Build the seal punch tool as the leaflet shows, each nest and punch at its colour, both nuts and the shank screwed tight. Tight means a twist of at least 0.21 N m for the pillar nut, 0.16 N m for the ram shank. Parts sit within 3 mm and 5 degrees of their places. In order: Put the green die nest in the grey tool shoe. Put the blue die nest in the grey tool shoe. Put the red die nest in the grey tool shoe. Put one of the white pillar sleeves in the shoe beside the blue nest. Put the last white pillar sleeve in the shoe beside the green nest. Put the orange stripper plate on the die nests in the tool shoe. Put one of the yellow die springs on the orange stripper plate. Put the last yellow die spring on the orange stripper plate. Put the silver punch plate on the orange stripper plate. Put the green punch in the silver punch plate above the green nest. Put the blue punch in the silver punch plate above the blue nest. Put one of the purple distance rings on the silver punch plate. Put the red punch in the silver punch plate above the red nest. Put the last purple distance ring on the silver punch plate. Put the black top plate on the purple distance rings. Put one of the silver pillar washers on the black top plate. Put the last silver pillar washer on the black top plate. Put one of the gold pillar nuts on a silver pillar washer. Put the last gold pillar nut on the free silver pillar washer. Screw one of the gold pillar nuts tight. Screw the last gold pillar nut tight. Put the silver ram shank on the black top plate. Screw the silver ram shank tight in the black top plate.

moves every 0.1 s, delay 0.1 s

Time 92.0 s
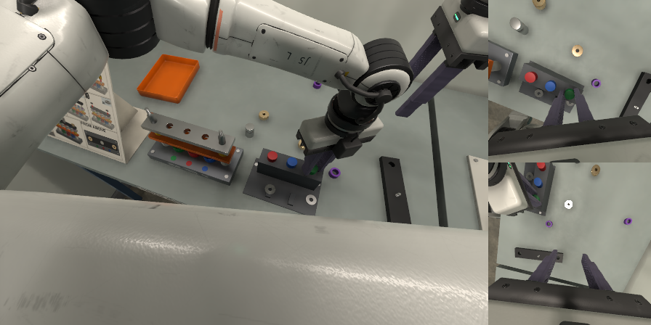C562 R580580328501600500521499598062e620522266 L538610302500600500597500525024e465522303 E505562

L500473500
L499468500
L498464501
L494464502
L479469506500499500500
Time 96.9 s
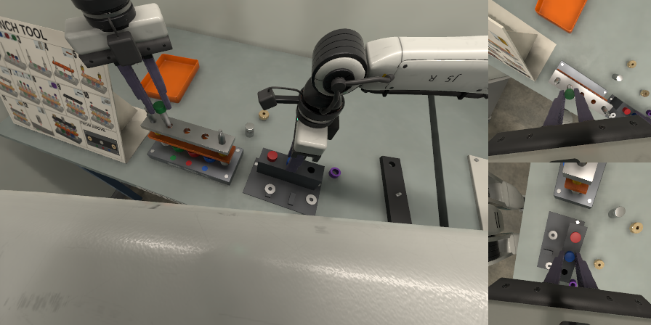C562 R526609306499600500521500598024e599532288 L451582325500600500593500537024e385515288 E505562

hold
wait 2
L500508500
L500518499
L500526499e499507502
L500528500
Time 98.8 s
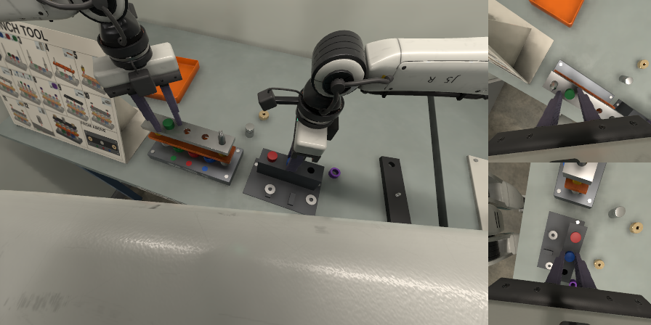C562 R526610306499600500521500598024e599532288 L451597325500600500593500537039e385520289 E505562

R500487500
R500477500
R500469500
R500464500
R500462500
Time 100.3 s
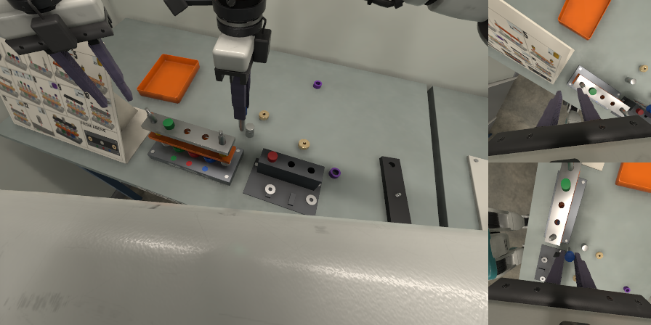C562 R493582324500600500521500598024e565520298 L428577325501600500593499537039e374517275 E505562

R460475484 L448508502
R458488484 L450516502
R468501488 L452521501
R485510494 L453522501
R497513499 L461519501
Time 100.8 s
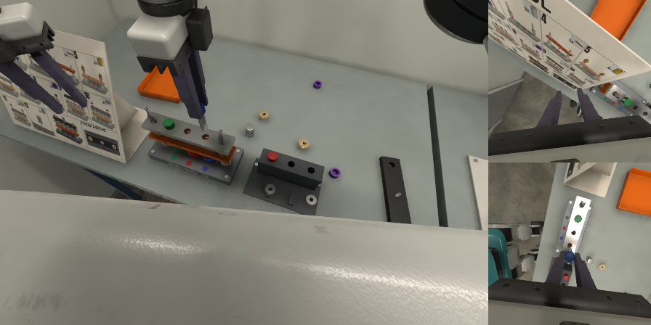C562 R474575316500600500521500598024e547515297 L400584326501600500593499537039e365524261 E505562

R500509500500500500500 L473513501
R500503500 L485507500
L494503500
hold
hold
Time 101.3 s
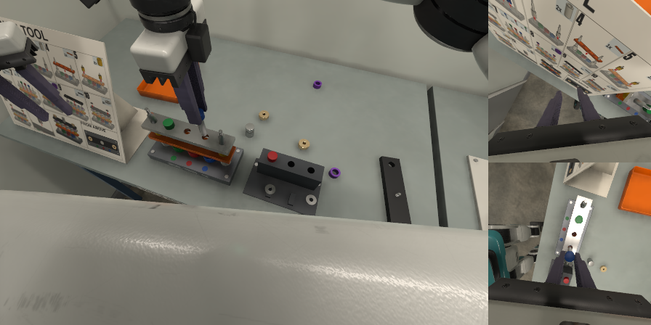C562 R474578316500600500521500598024e546516298 L389589326500600500593500537039e363527256 E505562

R500500500
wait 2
R501502500
R501504500
R500505501
R500506501
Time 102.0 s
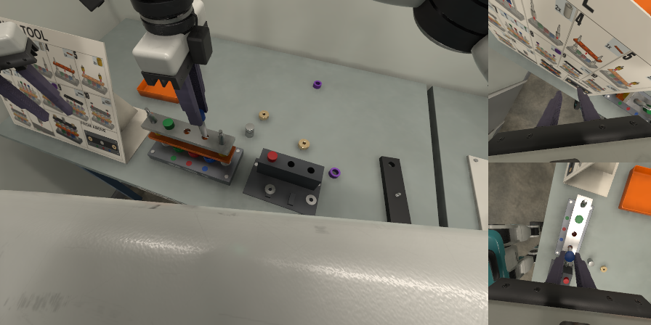C562 R474579316500600500521500598024e546517298 L389589326500600500593500537039e363527256 E505562

R500507500
R500506500
R500503500
R500501500
hold
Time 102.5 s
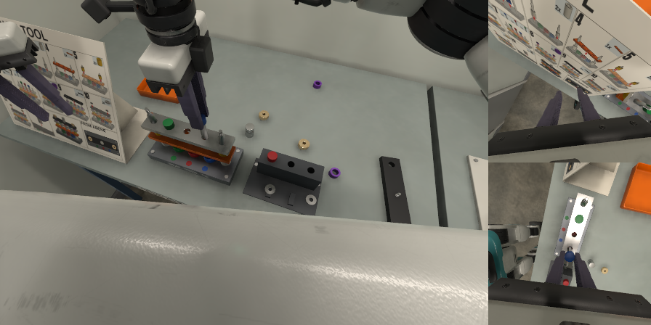C562 R474582317500600500521500598024e546519298 L389589326500600500593500537039e363527256 E505562

hold
R500508500500500501500
R500518500
R500526500
R500528500499500500500
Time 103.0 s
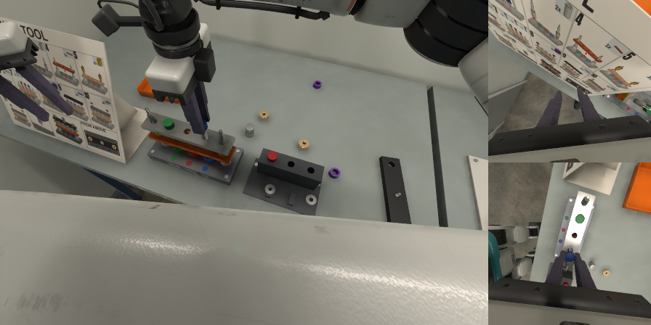C562 R474588317500600500521500598024e547521298 L389589326500600500593500537039e363527256 E505562

R500522499
R500513500
R500505500
R500501500
hold
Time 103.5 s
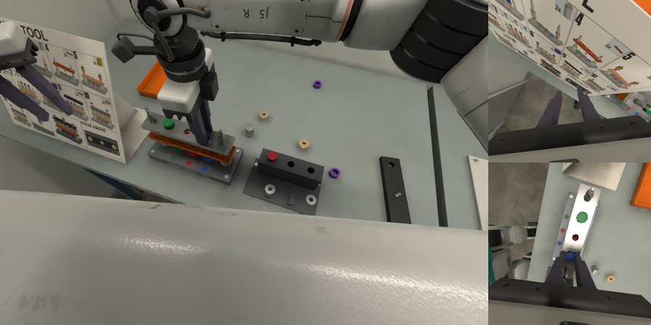C562 R474596317500600500521501598024e547526299 L389589326500600500593500537039e363527256 E505562

hold
R500500500500500500515
hold
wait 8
L501496500
L504488500
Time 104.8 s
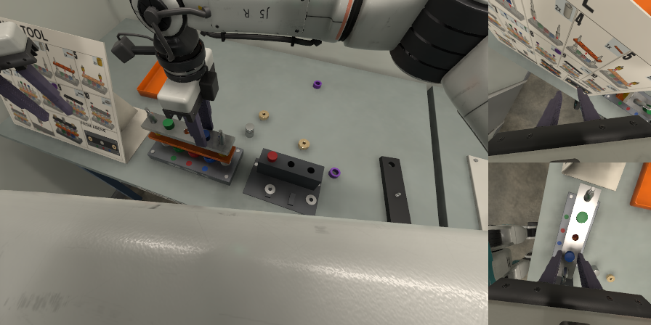C562 R474596317500600499521501598039e547526299 L389589326500600500593500537039e363527256 E505562

R501496500 L516483498
R501488501 L534484496e504490510
R507480506501502501500 L547489494500500500505e507487515
R516474514501507503500 L552494493e509490519
R525476521501510504511 L553497493e511491523
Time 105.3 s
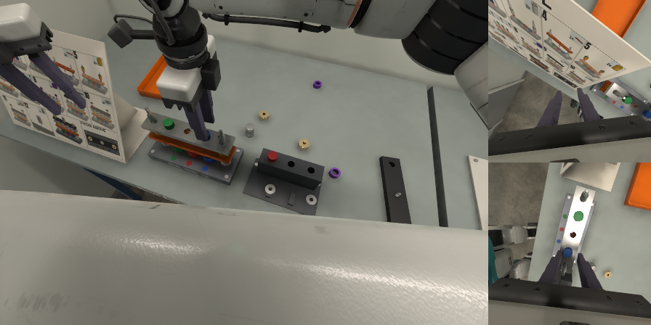C562 R476590319498600500524500597039e548523299 L405582324500600500593500537039e365523260 E505562

R532483528501511504500 L553499494
R533493529501512504500 L553499494
R528500526502513504500 L554500493
R526506524503514505500 L554500493
R529510527503515505500 L553500493e527487530
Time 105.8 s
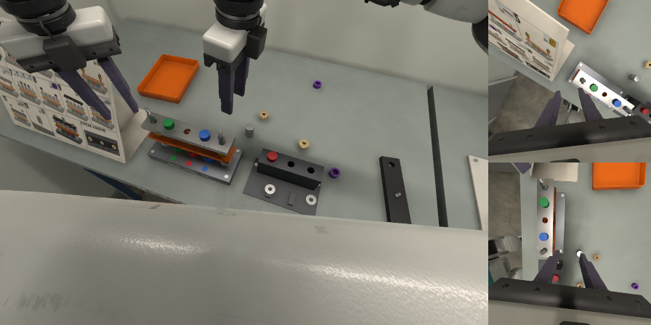C562 R492584333490599505545500589050e565521299 L435581320499600500593500537044e373518274 E505562

R534513531503516505500 L553501494e531486530
R536514532504516505500 L553500494
R537515533505516505500 L553500493
R537515533505516504500 L554500493
R537514534505516504500e522506492 L554501493e543491524
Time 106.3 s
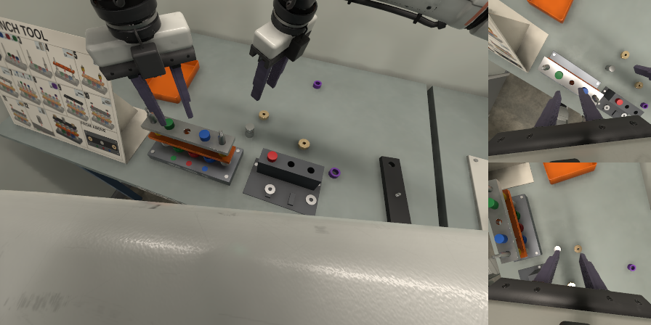C562 R511592350484597515570500572050e581527296 L464581317499600500593501537044e391512292 E505562

R538514534505517504500 L553501494
R539514534506517504500 L552502494
R538514534506516503500 L553506493
R538514534506516503500 L551514494
R538514534507516502500 L547522494
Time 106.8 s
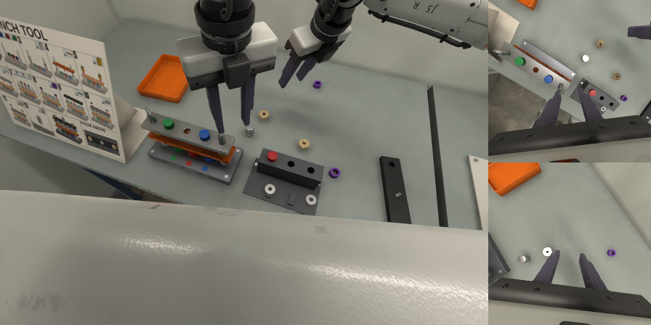C562 R531599369484594530589501546050e590531292 L494583313500600500593500537044e417509303 E505562

R539515534507516502500 L542529495e542511508
R539514534507516502500 L538535496
R536513531507516501500 L529533497
R529511525507516501500 L516526499
R524512521506514500500 L506516501
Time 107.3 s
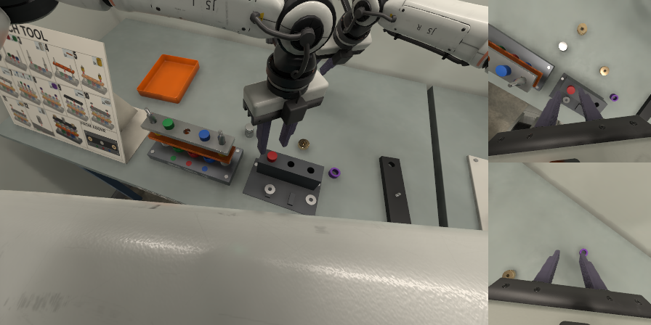C562 R552608387492589545598500517050e592537291 L514600311499600500593501537044e439516308 E505562

R524517521504510500500 L501507500
R520520517502505500500
R511519510
R503513504 L500500500
R500506501
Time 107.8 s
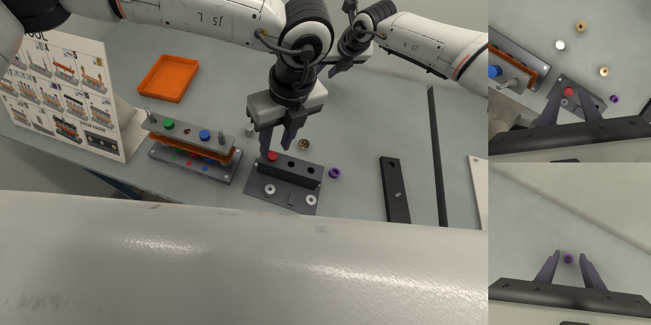C562 R562617395497587550600500505050e588543292 L515603311500600500593500537044e441519308 E505562

hold
hold
hold
R499505500 L499504498
R499510500 L498508497
R499514500 L499512498
